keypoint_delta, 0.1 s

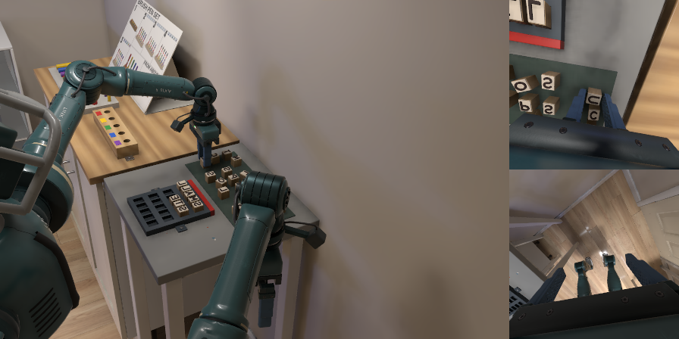R 31 668 613, 0 100 0, 14 0 -99, 110. L -114 811 1239, 0 100 0, -43 0 90, 31. Base. Camera 837, 2 56 83, 100 -3 0

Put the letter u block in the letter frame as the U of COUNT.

R500500500 L500500500507500485493500515 B500500500
